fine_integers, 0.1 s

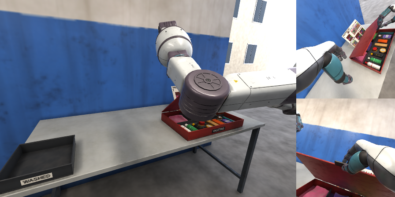R 606 76 1159, 69 45 -57, 64 0 77, 4, tips 22 46 153, 30 71 154, 6 70 155. L 617 489 1272, -1 -1 -100, -82 58 0, 76, tips 21 -10 153, 30 -106 155, 6 -106 155. Base. Camera -117 974 1361, 87 -40 -28, -41 -91 2
60551,7626,115922,15874,19964,12666,384,2159,4649,15343,2992,7110,15378,612,7037,15469,61737,48940,127204,14430,-27805,83,7628,2097,-963,15340,2985,-10611,15468,580,-10649,15474,0,0,0

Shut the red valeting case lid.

58421,7521,113220,15250,19521,13114,0,2242,5565,15023,2974,6721,15247,632,6599,15281,61712,48912,127235,14435,-27810,64,7675,2102,-932,15339,2979,-10655,15464,584,-10669,15477,-6,13,1
